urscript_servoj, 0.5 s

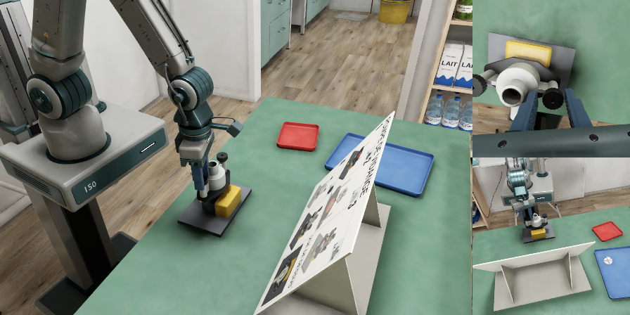R joints -9 19 0 130 0 31 165, 430 57 133, 0 0 -100, 41 -91 0, 36. Torso joints 540. Camera 891 -442 674, -48 66 -59, 83 56 -4
servoj([-0.1600, 0.3353, -0.0071, 2.2630, 0.0020, 0.5432, 2.8748])
rq_move(172)
set_torso([0.540])

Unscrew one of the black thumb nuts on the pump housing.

servoj([-0.1382, 0.3334, 0.0103, 2.2563, -0.0114, 0.5533, 2.7948])
rq_move(255)
